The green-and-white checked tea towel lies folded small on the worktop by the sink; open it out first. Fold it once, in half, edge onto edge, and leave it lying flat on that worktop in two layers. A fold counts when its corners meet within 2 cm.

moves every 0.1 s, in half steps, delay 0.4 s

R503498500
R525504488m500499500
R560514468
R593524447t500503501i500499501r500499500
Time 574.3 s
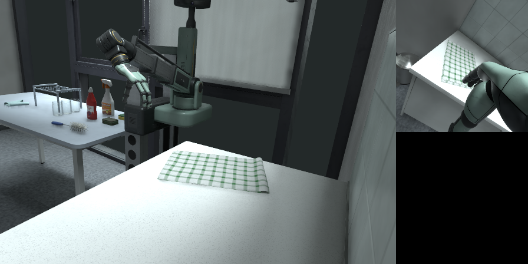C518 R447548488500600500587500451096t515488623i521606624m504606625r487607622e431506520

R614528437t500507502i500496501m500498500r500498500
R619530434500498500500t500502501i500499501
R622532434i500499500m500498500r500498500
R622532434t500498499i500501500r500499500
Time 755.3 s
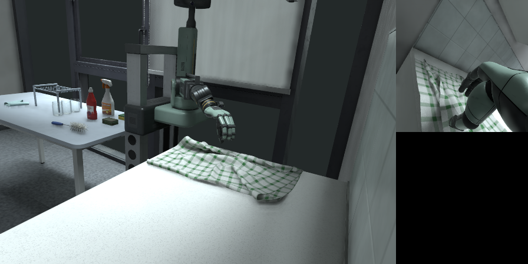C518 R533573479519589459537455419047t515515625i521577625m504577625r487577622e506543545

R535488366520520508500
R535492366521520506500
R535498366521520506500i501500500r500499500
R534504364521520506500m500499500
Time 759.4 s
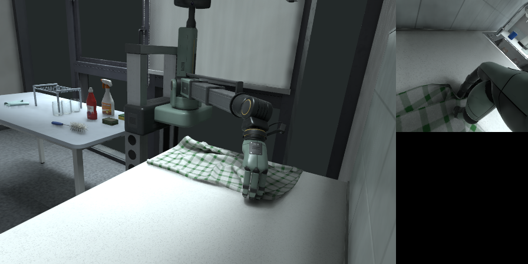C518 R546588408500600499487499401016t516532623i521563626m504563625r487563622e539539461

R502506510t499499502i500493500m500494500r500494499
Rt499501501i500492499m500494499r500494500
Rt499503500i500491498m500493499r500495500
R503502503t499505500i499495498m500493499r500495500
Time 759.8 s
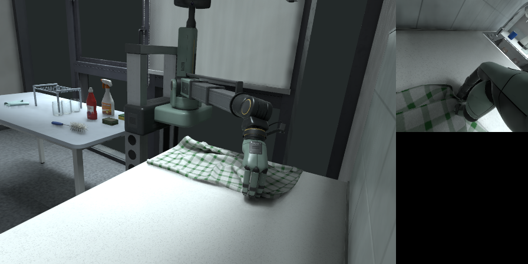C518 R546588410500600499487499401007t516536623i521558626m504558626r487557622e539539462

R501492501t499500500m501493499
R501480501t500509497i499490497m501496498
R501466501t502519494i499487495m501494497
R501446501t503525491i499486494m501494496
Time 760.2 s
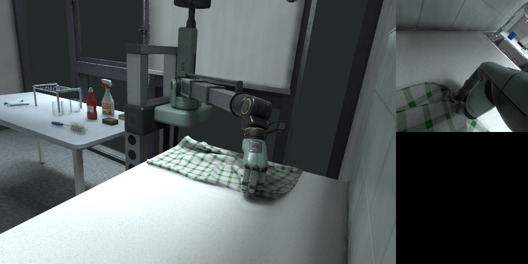C518 R546588411500600499487499401002t515536625i522554627m503553626r487550622e539539463

R501434501
R500446500
R500466500
hold
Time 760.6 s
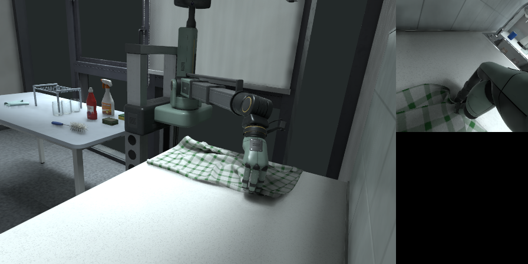C518 R546585411500600499487499401000t515536625i522550626m504550626r487547622e539536463

hold
hold
R501498501
hold
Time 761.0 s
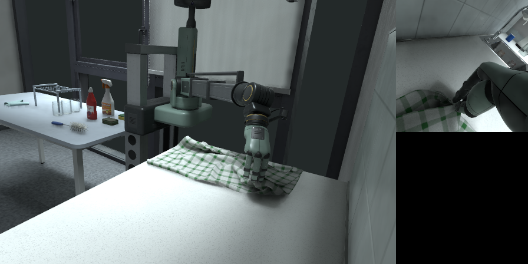C518 R546577411500600499487499401000t515539625i525548625m505550626r487547622e539530463

hold
R501498501
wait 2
R504474507497496500500
R506450514494492500500
R511424521492488500500
R514410526492486500500
R515402531492484500500
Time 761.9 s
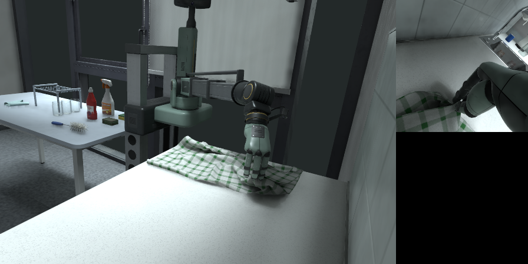C518 R546577411500600499487499401000t515539625i525548625m505550626r487547622e539529463

R517400535492482500500
R517400538492482500500
R514402541492482500500
R514404543492484500500
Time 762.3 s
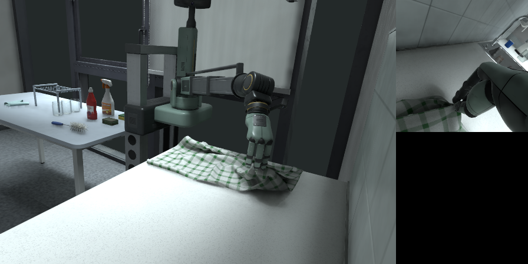C518 R547566414500600495493495400000t515539625i525548625m505550626r487547622e539520468

R513408545492484500500
R513418542493486499500
R511432538493486499500
R508454527
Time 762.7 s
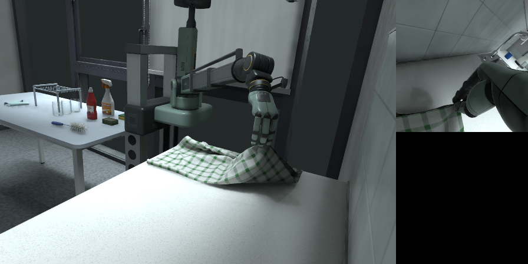C518 R550551419500600491502491400000t515539625i525548625m505550626r487547622e538508475

hold
hold
R501496501
hold
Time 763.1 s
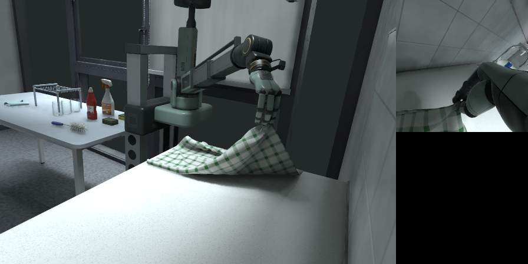C518 R551539425501599487510487401000t515539625i525548625m505550626r487547622e537500482

hold
hold
hold
hold
R505506480497496500500
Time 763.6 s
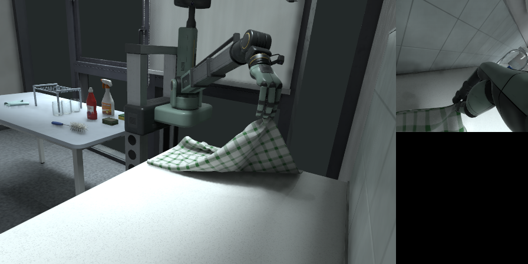C518 R552537426502599486511486402000t515539625i525548625m505550626r487547622e537498483

R511514459494492500500
R515526434490490499500
R517536423489488498500
R514544420484488496500
R513552422481490496500
R510558425477492495500
R507564428477492495500
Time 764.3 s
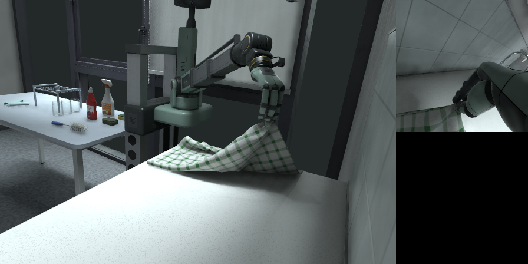C518 R553539420502599483515483403000t515539625i525548625m505550626r487547622e538502477

R506570432474492495500
R505576436473494494500
R507578443469494493500
R505582447467494491500
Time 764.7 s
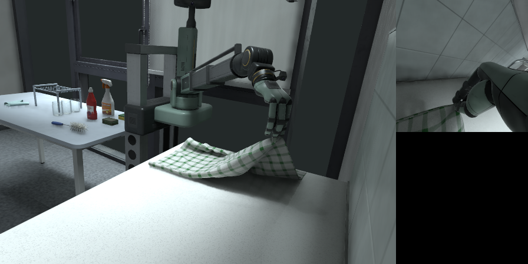C518 R555547408505596474520474406000t515539625i525547625m505550626r487547622e537513469

R505586450467494491500
R504588455466494490500
R504588457466496490500
R503588462466498490500
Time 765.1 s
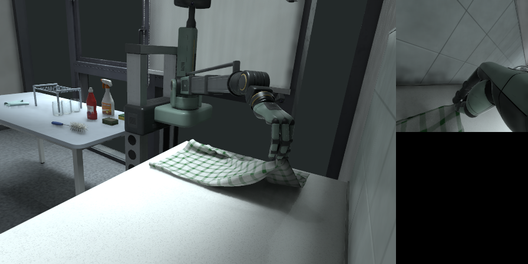C518 R556559397509592461522460411000t515539625i525547625m505550626r487547622e535529464

R504582466469500493500i495489495
R505576472473500494500
R504564479477500495500
R504550484483500495500
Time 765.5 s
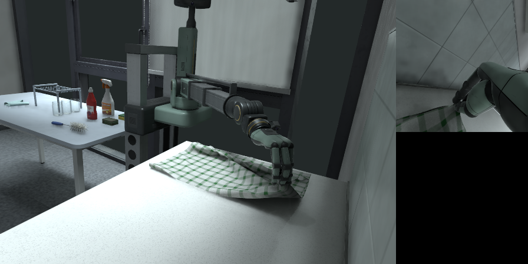C518 R557572389515583446522444420000t515539625i525547625m505550626r487547621e534549462

R501532490487502496500
hold
hold
hold
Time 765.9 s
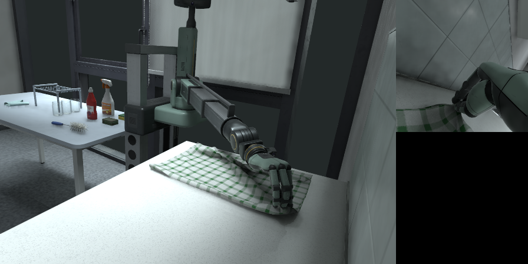C518 R558584384518573434520431430000t515539624i526547625m505550626r487547621e534564460

hold
R503496500
R503490500t502515494i494493497m499494497r500501500
R503484500t501505498i495502499m499501498r500506500
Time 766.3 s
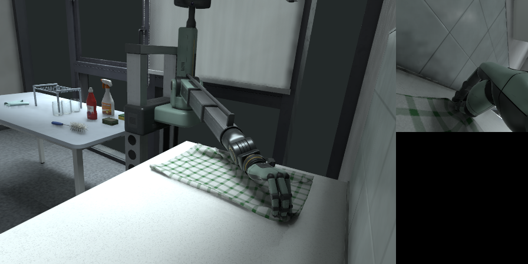C518 R558586383519571432519429432000t514540624i526547625m505551626r487547621e534568460

R501478499t501502500i497505501m500502499
R500474500t502497500i499508500m500505499r500508500
R501468501501500501500t503492501i498510499m500508500r500509500
R499450507507498501500t503488500i498513498m500512499r500509500
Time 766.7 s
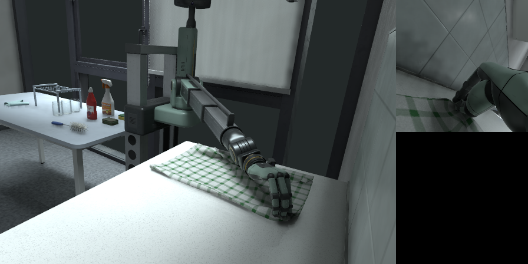C518 R558585383519571432519429432000t513541624i522551625m504553626r487550621e534567460

R498430514513500504500t501497500i499502500m500501500r500501500
R490418534524502506500t500499500i500500501m500500501r500502500
R478416556533506509500t499497500i501502501m500503501r500505500
R465428579540514510500t499494500i501506500m500507500r500508500
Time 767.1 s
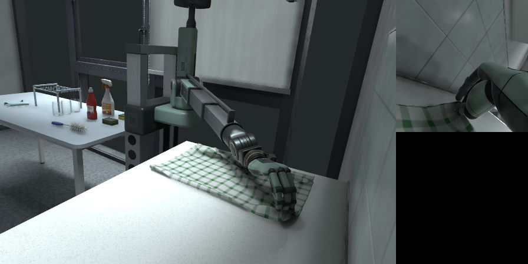C518 R558581383519571432519430431013t516533624i521561624m504561625r487560621e534563460

R451442596540520510500t499499500i500501500m500501500r500501500
R444454607539526509500t500498500i500501500m500501500r500502500
R439464612537528507500t500501500i500499500m500499500r501500500
R437472614534530504500
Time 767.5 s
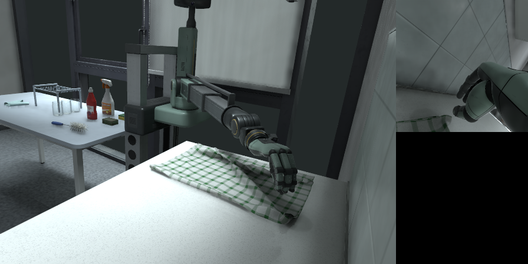C518 R555569390515581443520441422021t515529624i521565625m504565626r487565621e533545464

R436478615533532503500t500502500i500498500m500499500r500498500
R433484616531534502500t500505499i500497499m500498499
R433488616531534502500t500501500i500499500m500498500r500499500
R433490616530534500500t500502500i500499500m500499500r500498500
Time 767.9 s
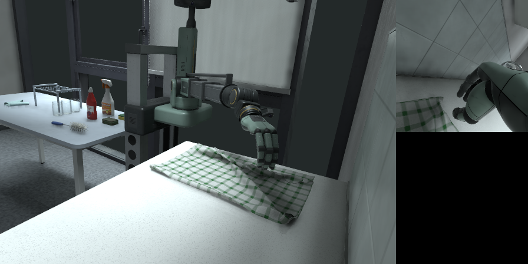C518 R546564408505591459510459409021t515529624i521565625m504565626r488566621e531532477

R436494610528532499500t501508498i500496499m500498499
R453496582t500501500i500499500m500499500
R472498548514514500500t500498500
hold
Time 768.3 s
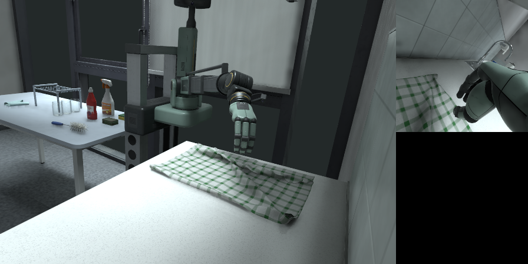C518 R535562426499596474494474404017t515531624i521563625m504563625r488564621e528525490

R499498504503502500500t500498501
hold
hold
R527514512506512500500t500498500i500502500m500502500r500502500
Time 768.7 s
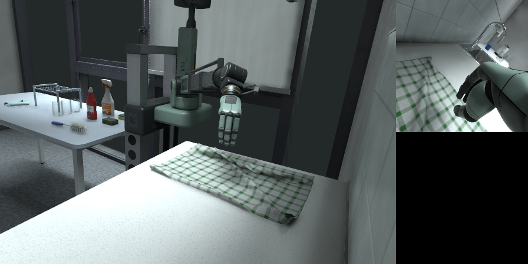C518 R529561436497598483484482403015t515533624i521562625m504562625r488562621e525522496

R550530522513526498500
R575546531518536495500t500497500i500503500m500503500r500503500
R582558535521542495500t500499500i500501500m500501500r500501500
R578574534520540494500t500497500i500503500m500503500r500503500
R569588532517536494500m500502500r500502500
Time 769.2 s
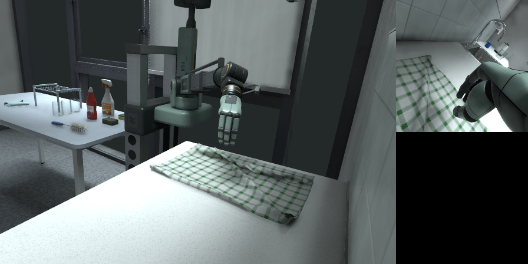C518 R531563438497599485479485403018t515530624i521563625m504563625r488564621e529522496

R550592522513526495500
R529590513
R512576505
R503560503t500499500i500501500m500501500r500501500
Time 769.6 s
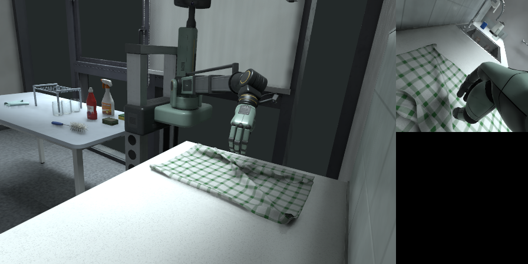C518 R543573443498600496459495409024t515528624i521566625m504566625r487567621e543528495

R503538503t500497500i500502500m500503500r500503500
R504520504500502500500t500499500i500501500m500501500r500501500
R504506507500504500500t500495500i500504500m500504500r500504500
R507506507t500495500i500502500m500501500r500501500
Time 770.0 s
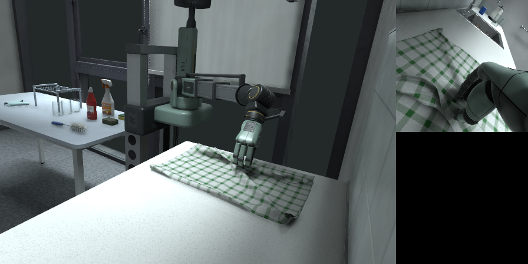C518 R547587445499600499453499412026t515527624i521567625m504567625r487568621e548538494

R506506508t501490501i500504500m500504500r500504500
R507504507500502500500i500501500m500502500r500501500
R506504508500502500500t501486501i500505500m500506500r500504500
R507504507t500488501i500502500m500502500r500501500
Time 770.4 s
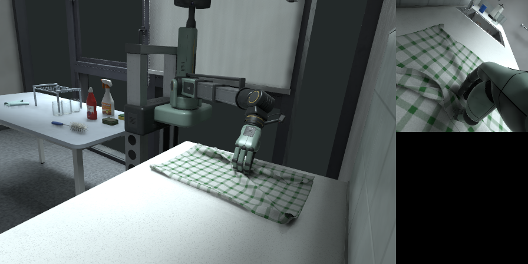C518 R547588446500600499451499413028t515528623i521570625m504570625r487571621e548540495

R509504508500502500500t500485501i500504500m500504500r500504500
R509504508499502501500i500502500m500502500r500502500
R509506508t501486500i500505500m500505500r500505500
R506506508499502501500t501490500i500502500m500502500r500502500
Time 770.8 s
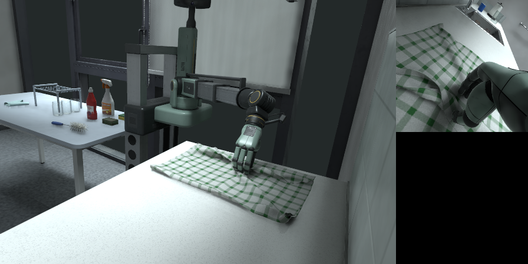C518 R548588447500600499450499413038t515521624i521574625m504574625r487574621e549540496

R506506508t501488500i500505500m500504500r500505500
R506506508500502500500t501491500i500503500
R509506508t501488500i500506500m500506500r500506500
R509506508t501492500i500503500m500504500r500503500
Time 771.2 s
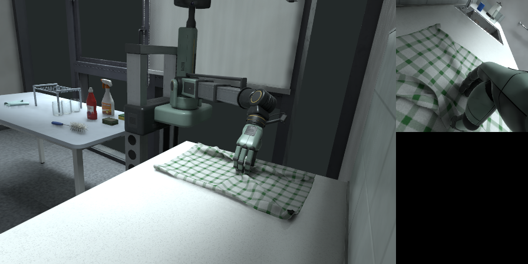C518 R549588448500600499449499414052t515511624i521578625m504578625r487578621e550540497

R506506508499502501500t501490500i500505500m500508500r500505500
R506506508m501507500
R506506508t501491499i500506500m501511500r500506500
R507504507t500495499
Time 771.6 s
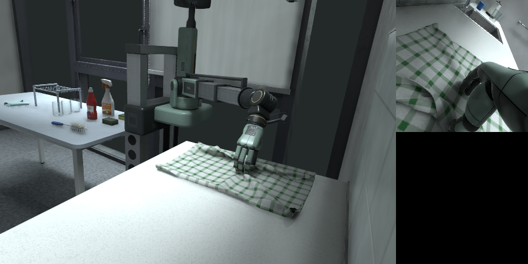C518 R549588449500600499449499414064t515504624i521583625m504582625r487584622e551540497

R507504507t500493499i500508500m500512500r500506500
R506504505t500495500
R504504507t500493499i499509499m500512500r500506500
R504504507500502500500t500495500i499505500r500504500
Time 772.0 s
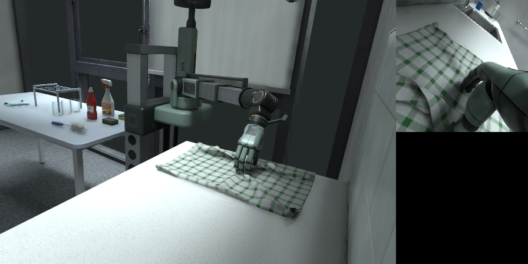C518 R550588450499600499448499415077t516497624i521589625m504590624r487590622e552540499

R506506508t500493499i500504500m500509500r500506500
R507506507r500503500
R509506508t501493498i500503500m500507500r500506500
R509506508i500503500
